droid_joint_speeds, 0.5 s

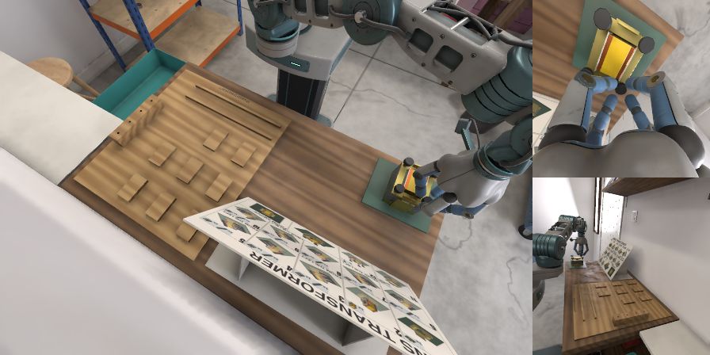R joints -17 -52 62 38 -1 80 -3, 406 552 100, 0 0 -100, 28 96 0, 26, tips 0 -23 157, 23 0 157, 0 23 157, -22 0 157. Torso joints 591. Base. Camera 758 335 617, -37 -21 -91, -51 86 1

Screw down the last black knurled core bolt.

[0.05, -0.06, 0.07, -0.13, 0.00, 0.06, -2.20, 0.84, 0.000, 0.000, 0.000, 0.000, 0.000, 0.000, 0.000, 0.000, 0.000, 0.000, 0.000, 0.000, 0.003, 0.000, 0.000, 0.000]
